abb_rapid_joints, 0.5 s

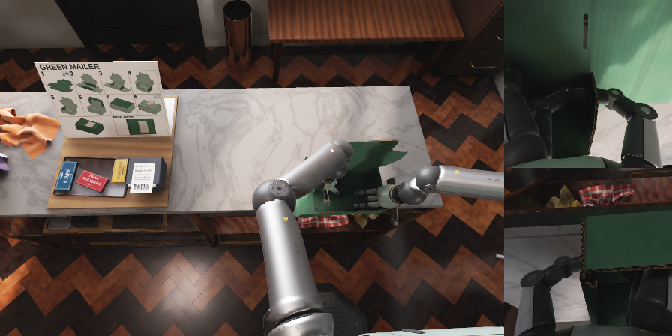R joints 80 31 -115 97 -53 -24 61, 525 -152 865, 23 2 -97, -2 100 1, 4, tips 0 -9 128, 23 89 140, 0 12 128, -23 79 145. L joints 74 11 -102 66 -71 -14 53, 575 81 867, 6 7 -100, 3 100 7, 0, tips 0 12 128, 23 -89 139, 0 -4 130, -23 -86 142. Torso joints 866. Base. Camera 200 338 1940, 40 -2 -92, -4 -100 1
T_ROB_R: MoveAbsJ [79.5,31.0,-115.4,96.7,-53.2,-23.7,61.2], vmax, fine, tool0;
T_ROB_R: g_MoveTo 4.2;
T_ROB_R: Set_thumb [0.0,-9.5,127.9];
T_ROB_R: Set_index [23.0,89.4,139.7];
T_ROB_R: Set_middle [0.0,12.4,127.7];
T_ROB_R: Set_ring [-23.0,78.8,144.8];
T_ROB_L: MoveAbsJ [73.8,11.5,-102.0,65.7,-70.8,-13.7,52.8], vmax, fine, tool0;
T_ROB_L: g_MoveTo 0.0;
T_ROB_L: Set_thumb [0.0,11.6,128.1];
T_ROB_L: Set_index [23.0,-88.8,139.0];
T_ROB_L: Set_middle [0.0,-4.3,129.6];
T_ROB_L: Set_ring [-23.0,-85.7,142.0];
Set_torso [866.1];
Set_base [0.0,0.0,0.0];

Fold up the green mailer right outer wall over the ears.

T_ROB_R: MoveAbsJ [80.0,19.6,-114.7,83.6,-67.6,-13.7,65.3], vmax, fine, tool0;
T_ROB_R: g_MoveTo 0.0;
T_ROB_R: Set_thumb [0.0,8.2,116.1];
T_ROB_R: Set_index [23.0,88.2,140.5];
T_ROB_R: Set_middle [0.0,-11.9,112.4];
T_ROB_R: Set_ring [-23.0,77.5,145.0];
T_ROB_L: MoveAbsJ [73.2,8.9,-103.6,62.1,-71.9,-14.1,52.6], vmax, fine, tool0;
T_ROB_L: Set_thumb [0.0,-3.6,117.8];
T_ROB_L: Set_index [23.0,-82.6,142.6];
T_ROB_L: Set_middle [0.0,21.0,109.7];
T_ROB_L: Set_ring [-23.0,-88.3,139.7];
Set_base [0.0,-0.1,0.0];
